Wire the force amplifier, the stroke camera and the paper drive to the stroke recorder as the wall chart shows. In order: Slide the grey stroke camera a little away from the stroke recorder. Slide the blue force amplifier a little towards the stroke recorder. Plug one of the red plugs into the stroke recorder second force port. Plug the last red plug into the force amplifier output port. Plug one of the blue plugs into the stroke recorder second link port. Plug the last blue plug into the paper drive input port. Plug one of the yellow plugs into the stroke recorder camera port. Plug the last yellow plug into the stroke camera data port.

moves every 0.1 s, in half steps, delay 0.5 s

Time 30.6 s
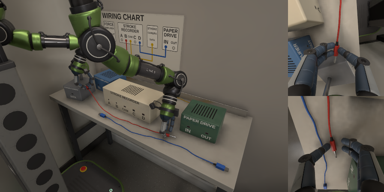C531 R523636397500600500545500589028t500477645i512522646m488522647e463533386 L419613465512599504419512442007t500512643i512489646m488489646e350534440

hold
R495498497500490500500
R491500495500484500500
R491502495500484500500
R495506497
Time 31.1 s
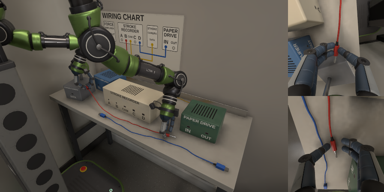C531 R523636397500600500545500589028t500477645i512522646m488522647e463533385 L419613465511599504419512442007t500513643i512489646m488489646e350534440

hold
hold
hold
R497500500t500504500i500496500m500496500
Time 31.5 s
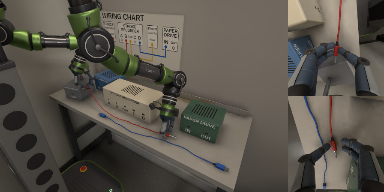C531 R522636397500600500542500591028t500477645i512522646m488522647e462533385 L419613465512599504419512442007t500513644i512490646m488489645e350534440

Rm500495500
Rt500504500i500496500
Rt500504500i500495500m500495500
Rt500504500m500495500
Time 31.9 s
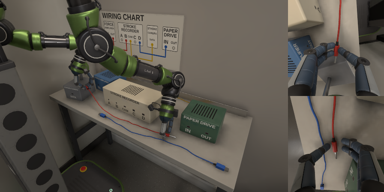C531 R522636396500600500538500593028t500477645i512522646m488522647e462533385 L419613465512599504419512442007t500513644i512490646m488489645e350534440

R499500498t500504500i500495500m500495500
Rt500504500i500495500m500495500
Rt500504500i500495500m500495500
Rt500499500i500495500m500499500
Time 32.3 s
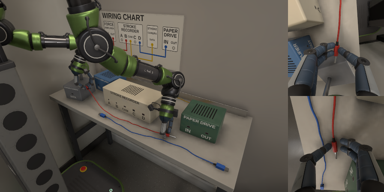C531 R522636397500600500538500593020t500481645i512518646m488518647e462534385 L419613465512599504419512442007t500513644i512490646m488489645e350534440

Rt500511495i500492496m500492496
Rt500522489i500484492m500483492
Rt500531482i500478488m500476488
Rt500529483m500477488
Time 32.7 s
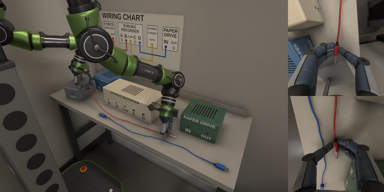C531 R522636396500600500538500593011t500485645i512513647m488513647e462534385 L419613465512599504419512442007t500513644i512490646m488489645e350534440

Ri500477488
hold
Rt500527485
hold
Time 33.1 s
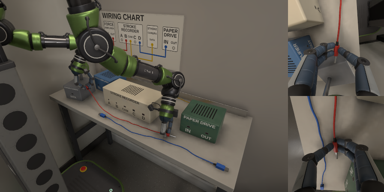C531 R522637396500600500538500593007t500487644i512511646m488511646e462534385 L419613465512599504419512442007t500513644i512490646m488489645e350534440

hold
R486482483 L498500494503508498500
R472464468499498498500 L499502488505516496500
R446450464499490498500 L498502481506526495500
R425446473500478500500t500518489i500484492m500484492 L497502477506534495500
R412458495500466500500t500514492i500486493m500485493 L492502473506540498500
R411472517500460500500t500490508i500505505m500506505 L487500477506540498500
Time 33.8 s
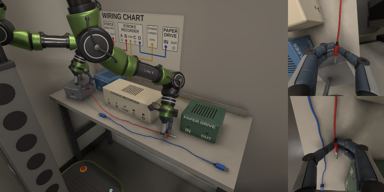C531 R522637396500600500538500593006t500488644i512511646m488511646e462534385 L419613465512599504419512443007t500513644i512490646m488489645e350534440

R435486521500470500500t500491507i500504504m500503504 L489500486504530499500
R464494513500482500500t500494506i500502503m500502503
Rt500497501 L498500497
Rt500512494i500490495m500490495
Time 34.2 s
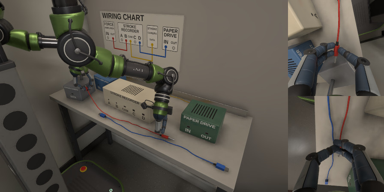C531 R513629392500600500531500595000t500500638i512502642m488501642e450534380 L419613462515599506412516456007t500513644i512490646m488489645e348533440

Rt500524485i500480489m500481489
R502500499500502500500t500523485i500481489m500481489
R510502500500506500500t500509493i500493495m500493495
R522504498500510500500t500488502i500512501m500512501
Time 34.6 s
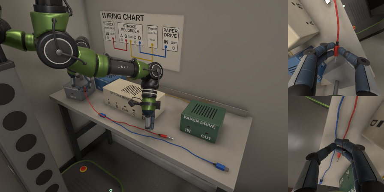C531 R503626394500600500516500599000t500493645i512505646m488505646e439533374 L418613459516599505406517471007t500513644i512490646m488489645e345533440

R533506500500514500500t500478504i500520502m500520502
R542508498500518500500t500479504i500520503m500520503
R547508498500520500500
R548508500500520500500
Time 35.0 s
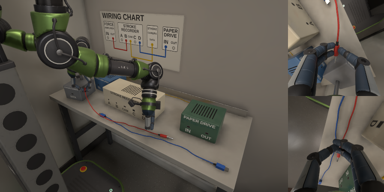C531 R504627394500600500515500599000t500499641i512501644m488501644e439533373 L418613459516599505406517471007t500513644i512490646m488489645e345533440

R547508498500520500500
R543512499500520500500t500500501m500501500
R533518500500516500500
R523524500
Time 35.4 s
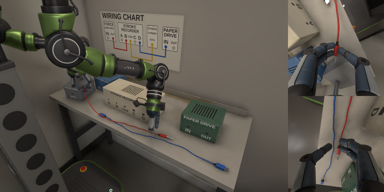C531 R509628394500600500524500597022t500479645i512519646m488519646e443534376 L418613459516599505406517471007t500513644i512490646m488489645e345533440

R512526503m500499500
R507526509500502500500
R506518518
R508510527
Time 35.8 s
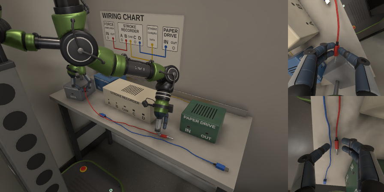C531 R516629394500600500533500594029t500476645i512522647m488522647e452534381 L418613459516599505406517471007t500513644i512490646m488489645e345533440

R511502530
R509500528
R507498522
R504500512
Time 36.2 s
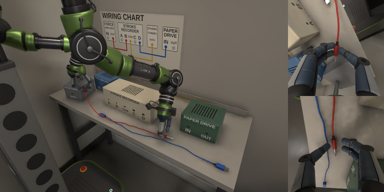C531 R520634395500600500537500593028t500477646i512522647m488522647e457534383 L418613459516599505406517471007t500513644i512490646m488489645e345533440

R499502498
R494504489 Lt500476488i500524486
R493504485
R493504485
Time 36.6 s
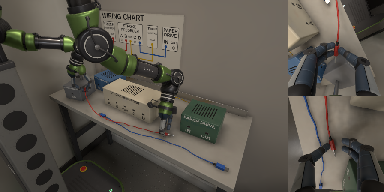C531 R521635400500600500538500593028t500477646i512522647m488522647e462534385 L418613459516599505406517471007t500513644i512490646m488489645e345533440

hold
hold
hold
hold
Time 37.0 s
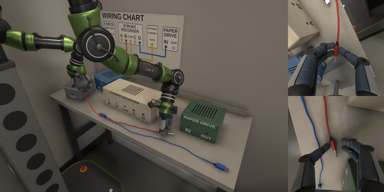C531 R522636400500600500538500593028t500477646i512522647m488522647e463533386 L418613459516599505406517471007t500513644i512490645m488489645e345533440

R496498498502490499500
R496498498502480499500
R493498498502472499500
R494498499499472498500
R494502499499478498500
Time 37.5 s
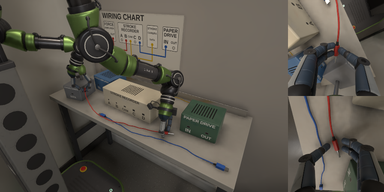C531 R521636399500600500538500593028t500477646i512522647m488522647e462534385 L418613459516599505406517471007t500513644i512490645m488490645e345533440

R496506498
hold
R499504498
Ri500499500
